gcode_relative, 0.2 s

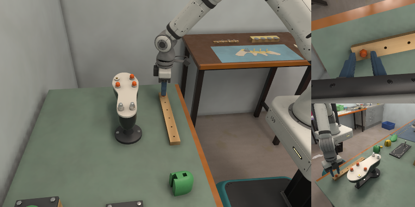R 540 -278 826, -1 -1 -100, 12 99 -1, 30. Camera 666 557 1404, -9 -79 -61, -100 9 2

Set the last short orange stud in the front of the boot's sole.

G91 G1 X-0.3 Y0.0 Z-8.0
